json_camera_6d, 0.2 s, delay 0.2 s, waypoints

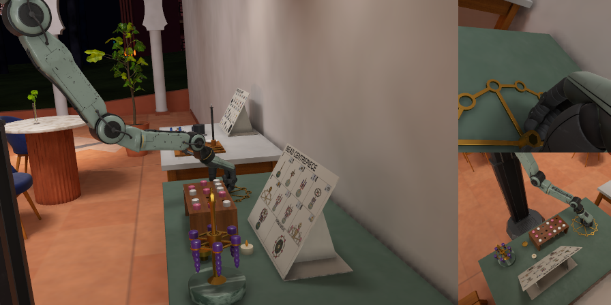R -27 153 1809, 7 97 25, 82 -20 54, 19, tips 20 39 148, 30 76 150, 8 76 149, -13 49 77. Camera 594, -5 -97 -23
{"arm": {"position": [-0.027, 0.153, 1.809], "rotation": [-0.568, -0.162, 0.807, 0.820, -0.198, 0.537], "gripper": 0.019, "thumb": [0.020, 0.039, 0.148], "index": [0.030, 0.076, 0.150], "middle": [0.008, 0.076, 0.149], "ring": [-0.013, 0.049, 0.077]}}

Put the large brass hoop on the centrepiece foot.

{"arm": {"position": [-0.027, 0.152, 1.809], "rotation": [-0.568, -0.162, 0.807, 0.820, -0.198, 0.538], "gripper": 0.023, "thumb": [0.019, 0.034, 0.149], "index": [0.030, 0.077, 0.150], "middle": [0.008, 0.078, 0.149], "ring": [-0.013, 0.048, 0.080]}}
